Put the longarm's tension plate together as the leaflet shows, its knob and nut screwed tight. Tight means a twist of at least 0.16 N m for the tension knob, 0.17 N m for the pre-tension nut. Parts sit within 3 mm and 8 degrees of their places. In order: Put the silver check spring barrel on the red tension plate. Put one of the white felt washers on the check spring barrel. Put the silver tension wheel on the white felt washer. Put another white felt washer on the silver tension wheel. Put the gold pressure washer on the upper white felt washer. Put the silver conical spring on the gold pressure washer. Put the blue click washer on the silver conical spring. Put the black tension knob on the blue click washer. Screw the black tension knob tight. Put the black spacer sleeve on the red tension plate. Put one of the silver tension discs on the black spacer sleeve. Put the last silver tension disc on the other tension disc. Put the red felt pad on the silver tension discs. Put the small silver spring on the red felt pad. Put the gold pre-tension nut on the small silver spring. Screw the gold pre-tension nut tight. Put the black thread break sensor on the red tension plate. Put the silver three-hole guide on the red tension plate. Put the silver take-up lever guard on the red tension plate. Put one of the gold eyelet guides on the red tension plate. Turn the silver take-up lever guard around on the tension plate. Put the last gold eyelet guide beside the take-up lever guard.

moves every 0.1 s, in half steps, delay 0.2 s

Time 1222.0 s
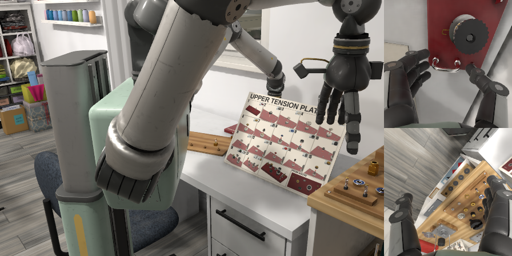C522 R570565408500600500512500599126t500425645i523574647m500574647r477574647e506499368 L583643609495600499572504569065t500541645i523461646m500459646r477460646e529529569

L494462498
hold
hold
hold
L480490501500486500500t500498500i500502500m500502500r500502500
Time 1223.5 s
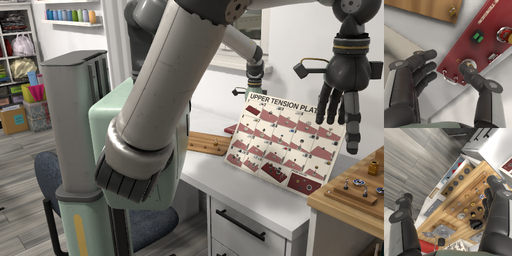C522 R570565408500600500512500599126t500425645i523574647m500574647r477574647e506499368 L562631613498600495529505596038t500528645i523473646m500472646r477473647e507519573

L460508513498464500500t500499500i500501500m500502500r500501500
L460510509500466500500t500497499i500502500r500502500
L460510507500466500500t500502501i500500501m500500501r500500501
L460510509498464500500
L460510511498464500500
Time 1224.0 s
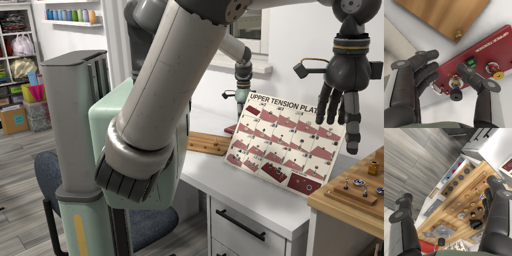C522 R570565408500600500512500599126t500425645i523574647m500574647r477574647e506499368 L552633616501600493495507600031t500524644i523476646m500476646r477476646e497521578

L462514511500468500500m500501500
L470518509500474500500
L482526505500486500500
L490532500
L496528498
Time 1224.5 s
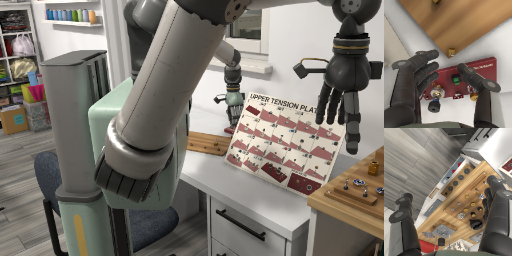C522 R570565408500600500512500599126t500425645i523574647m500574647r477574647e506499368 L543638619503600493466508594032t500525645i523476647m500476647r477476647e488524582

L496518498
L496506498
hold
L498498498
hold
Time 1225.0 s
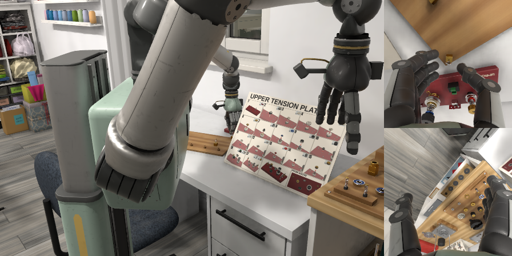C522 R570565408500600500512500599126t500425645i523574647m500574647r477574647e506499368 L541644619503600493464508593032t500525645i523476647m500476647r477476647e488527584

hold
L498500500
L498502500
L498508498
L498512498500498500500
L498516498
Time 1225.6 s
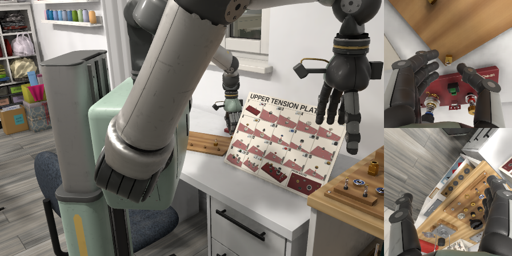C522 R570565408500600500512500599126t500425645i523574647m500574647r477574647e506499368 L541645619503600493464508593032t500525645i523476647m500476647r477476647e488528584

L498518500
L498518500
L498516498
L498510498
L498506498
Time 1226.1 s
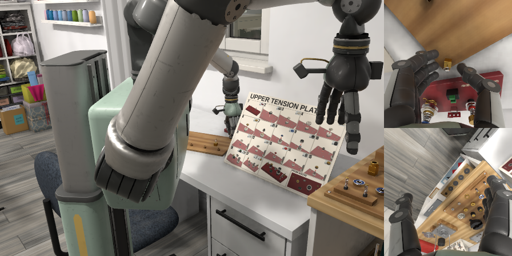C522 R570565408500600500512500599126t500425645i523574647m500574647r477574647e506499368 L541650619503600493463508593032t500525645i523476647m500476647r477476647e489531586

hold
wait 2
Lt500497500i500504500m500504500r500505500
Lt500493500i500507500m500507500r500508500
L498498498t500490500i500510500m500510500
Lt500490500i500505500m500505500r500506499
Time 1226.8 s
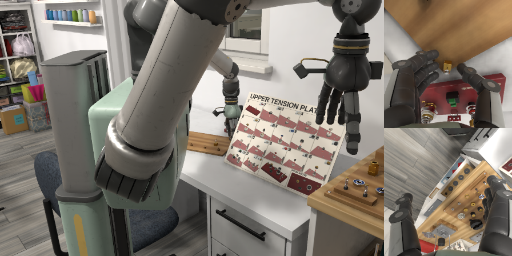C522 R570565408500600500512500599126t500425645i523574647m500574647r477574647e506499368 L541652619503600493463508593030t500525645i523476647m500477647r477477647e490532587

Lt500495500i500505500m500506500r500506500
Lt500499500i500501500m500501500r500502500
Lt500496498i500504499m500504499r500503499
Lt500491496i500505498m500506498r500504498
Lt500488495i500507497m500508497r500506497
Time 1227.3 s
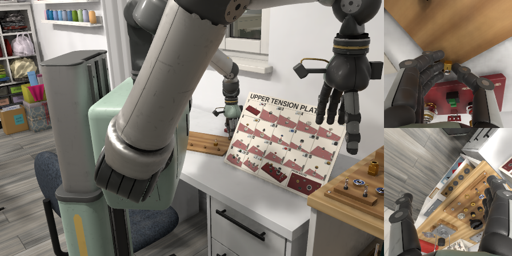C522 R570565408500600500512500599126t500425645i523574647m500574647r477574647e506499368 L541652619503600493463508593013t500515645i523485647m500485647r477487647e489532587

Lt500490496i500505498
Lm500510496
Lt500493497m500511496r500502500
Li500501500m500512496
hold
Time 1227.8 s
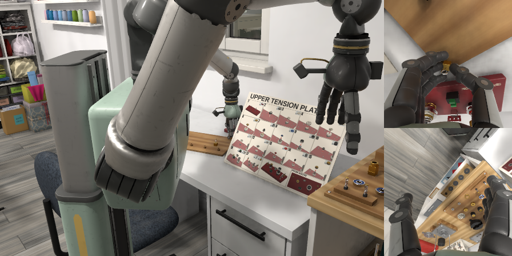C522 R570565408500600500512500599126t500425645i523574647m500574647r477574647e506499368 L541652619503600493463508593009t500511643i523492644m500484647r477493644e489532587

hold
L498490498500496500500
L496480498500492500500
L496468498500488498500
L496460500500484498500
L496454504500478500500
L496454508500472500500
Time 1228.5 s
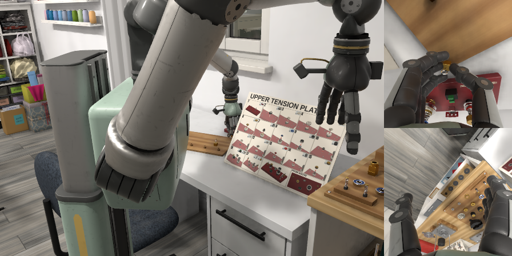C522 R570565408500600500512500599126t500425645i523574647m500574647r477574647e506499368 L541648619504600493458508590009t500511643i523493644m500484647r477494644e488530586

L497464516500468500500
L497476524500466500500
L499486526500466498500
L499492528500464498500
L499492530500464500500t500494498i500501500m500513495e504510506
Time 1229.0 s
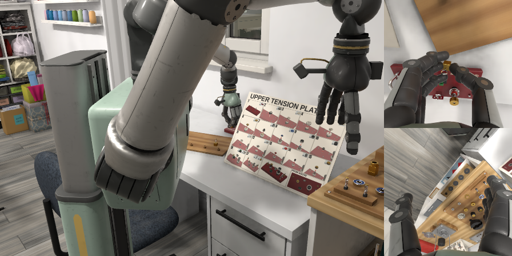C522 R570565408500600500512500599126t500425645i523574647m500574647r477574647e506499368 L541639623506600494436508576009t500511643i523493644m500484647r477494644e484527584

L497492530500464500500
L499490528500464498500
L499490528500464498500
L497490530500464500500
L497492530502466500500
